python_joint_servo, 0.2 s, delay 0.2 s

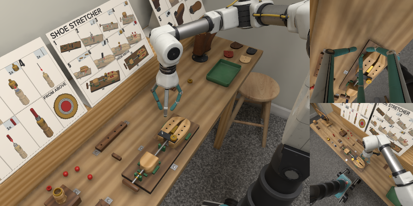R joints 62 42 -78 100 -112 87 60, 464 -127 68, 0 0 -100, -100 7 0, 35, tips 0 -24 200, 19 13 199, -22 10 200. Torso joints 423. Base. Camera 125 551 835, 36 -62 -69, -87 -50 0
arm.servo_j([1.089, 0.739, -1.358, 1.749, -1.951, 1.514, 1.052])
arm.gripper.move(0.035)
arm.move_thumb(0.000, -0.024, 0.200)
arm.move_index(0.019, 0.013, 0.199)
arm.move_middle(-0.022, 0.010, 0.200)
torso.move(0.423)
base.move(0.000, 0.000, 0.000)

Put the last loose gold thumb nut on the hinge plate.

arm.servo_j([1.100, 0.753, -1.353, 1.752, -1.937, 1.521, 1.023])
arm.gripper.move(0.036)
arm.move_index(0.021, 0.012, 0.199)
arm.move_middle(-0.021, 0.012, 0.200)
